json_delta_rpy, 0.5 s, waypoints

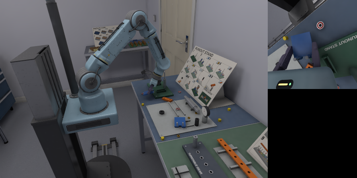R 430 130 48, -47 3 -88, 35 92 -16, 55. Base. Camera 165 -891 611, 13 88 -46, 98 -19 -8

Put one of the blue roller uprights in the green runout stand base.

{"arm": {"position": {"x": 14.6, "y": 57.9, "z": 14.7}, "rotation": {"roll": -27.5, "pitch": -20.6, "yaw": -18.2}, "grip": 0.61}}
